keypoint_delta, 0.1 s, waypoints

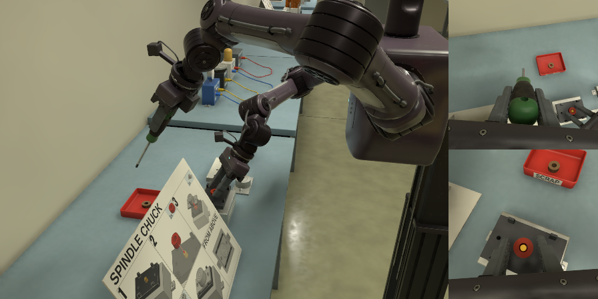R -27 655 1034, -56 81 -14, -25 0 97, 38. L -144 366 857, -48 84 25, 46 0 89, 31. Base. Camera 741, 0 45 89, 100 0 0

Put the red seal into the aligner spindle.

R500499500501500493498501505 L500500500485500471514500527 B500500500
